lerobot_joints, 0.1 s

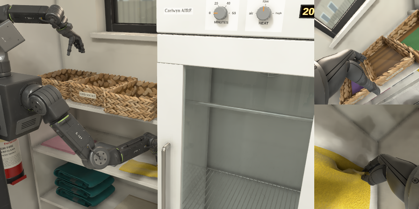R joints 14 27 13 73 24 -59 -3, 523 -475 895, -5 1 -100, 96 -28 -5, 0, tips 13 33 104, 18 46 105, 3 45 105, -11 41 103, -23 42 92. L joints 161 5 -113 89 -54 75 -108, 406 -66 1473, 0 0 -100, -100 0 0, 81, tips 13 10 103, 18 -89 104, 3 -90 105, -11 -90 102, -24 -88 86. Torso joints 885. Camera -674 -1108 1685, 83 46 -32, 48 -88 -1
{"right_j1.pos": 13.6, "right_j2.pos": 27.0, "right_j3.pos": 12.9, "right_j4.pos": 72.8, "right_j5.pos": 23.7, "right_j6.pos": -59.1, "right_j7.pos": -3.2, "right_grip.pos": 0, "right_thumb_x.pos": 12.9, "right_thumb_y.pos": 33.3, "right_thumb_z.pos": 103.5, "right_index_x.pos": 18.3, "right_index_y.pos": 46.3, "right_index_z.pos": 105.2, "right_middle_x.pos": 3.2, "right_middle_y.pos": 45.1, "right_middle_z.pos": 104.7, "right_ring_x.pos": -10.8, "right_ring_y.pos": 41.1, "right_ring_z.pos": 102.7, "right_little_x.pos": -22.8, "right_little_y.pos": 42.3, "right_little_z.pos": 92.0, "left_j1.pos": 161.1, "left_j2.pos": 5.3, "left_j3.pos": -112.9, "left_j4.pos": 89.1, "left_j5.pos": -54.3, "left_j6.pos": 74.6, "left_j7.pos": -108.2, "left_grip.pos": 100, "left_thumb_x.pos": 12.6, "left_thumb_y.pos": 10.3, "left_thumb_z.pos": 103.3, "left_index_x.pos": 17.7, "left_index_y.pos": -89.0, "left_index_z.pos": 104.3, "left_middle_x.pos": 3.3, "left_middle_y.pos": -89.5, "left_middle_z.pos": 105.3, "left_ring_x.pos": -10.5, "left_ring_y.pos": -90.1, "left_ring_z.pos": 102.1, "left_little_x.pos": -23.7, "left_little_y.pos": -87.9, "left_little_z.pos": 85.7, "t1.pos": 884.8}

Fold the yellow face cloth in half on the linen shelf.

{"right_j1.pos": 13.0, "right_j2.pos": 27.9, "right_j3.pos": 12.7, "right_j4.pos": 71.6, "right_j5.pos": 27.2, "right_j6.pos": -58.0, "right_j7.pos": -7.2, "right_grip.pos": 0, "right_thumb_x.pos": 14.7, "right_thumb_y.pos": 48.0, "right_thumb_z.pos": 97.2, "right_index_x.pos": 17.3, "right_index_y.pos": 38.6, "right_index_z.pos": 101.9, "right_middle_x.pos": 3.6, "right_middle_y.pos": 41.2, "right_middle_z.pos": 102.9, "right_ring_x.pos": -10.8, "right_ring_y.pos": 40.9, "right_ring_z.pos": 102.6, "right_little_x.pos": -22.7, "right_little_y.pos": 42.3, "right_little_z.pos": 92.0, "left_j1.pos": 161.1, "left_j2.pos": 5.4, "left_j3.pos": -112.9, "left_j4.pos": 89.2, "left_j5.pos": -54.3, "left_j6.pos": 74.6, "left_j7.pos": -108.2, "left_grip.pos": 100, "left_thumb_x.pos": 12.6, "left_thumb_y.pos": 10.3, "left_thumb_z.pos": 103.3, "left_index_x.pos": 17.7, "left_index_y.pos": -89.0, "left_index_z.pos": 104.3, "left_middle_x.pos": 3.3, "left_middle_y.pos": -89.5, "left_middle_z.pos": 105.3, "left_ring_x.pos": -10.5, "left_ring_y.pos": -90.1, "left_ring_z.pos": 102.1, "left_little_x.pos": -23.7, "left_little_y.pos": -87.9, "left_little_z.pos": 85.7, "t1.pos": 884.8}
